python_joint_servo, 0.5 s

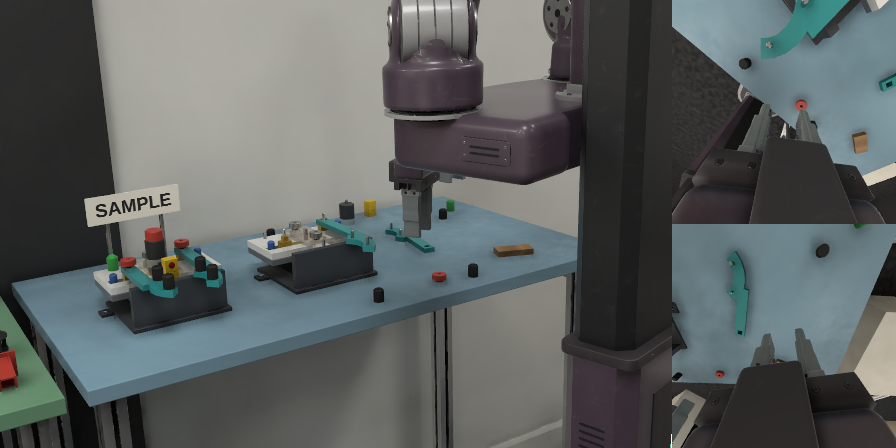R joints 17 36 37 90 1 17 -18, 415 -298 129, 0 1 -100, -1 -100 -1, 32. L joints -45 16 67 88 -5 9 71, 264 -12 112, 1 1 -100, 35 -94 -1, 39. Torso joints 896. Base. Camera -671 1072 527, 70 -66 -27, -70 -71 -5
right.servo_j([0.300, 0.628, 0.644, 1.566, 0.023, 0.301, -0.309])
right.gripper.move(0.032)
left.servo_j([-0.788, 0.284, 1.161, 1.535, -0.093, 0.161, 1.237])
left.gripper.move(0.039)
torso.move(0.896)
base.move(0.000, 0.000, 0.000)

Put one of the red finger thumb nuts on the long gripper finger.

right.servo_j([0.318, 0.653, 0.648, 1.547, -0.015, 0.287, -0.293])
left.servo_j([-0.916, 0.636, 1.127, 1.234, -0.026, 0.135, 1.474])
